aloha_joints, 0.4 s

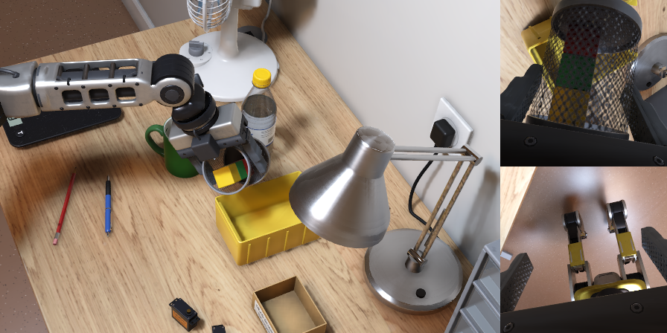R joints 118 7 -69 83 -62 115 -93, 341 13 372, 0 0 -100, 0 -100 0, 110. L joints 74 96 -68 75 94 -67 -98, 398 662 157, 47 11 -88, 86 20 48, 79. Torso joints 277. Camera 651 -186 1176, -17 64 -75, 95 32 6
[1.287, 1.679, -1.195, 1.315, 1.645, -1.173, -1.713, 0.72, 2.068, 0.131, -1.211, 1.440, -1.088, 2.010, -1.629, 1.00, 0.277]

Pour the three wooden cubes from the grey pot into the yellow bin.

[1.284, 1.674, -1.197, 1.313, 1.630, -1.156, -1.715, 0.62, 2.067, 0.131, -1.211, 1.440, -1.088, 2.010, -1.629, 1.00, 0.277]
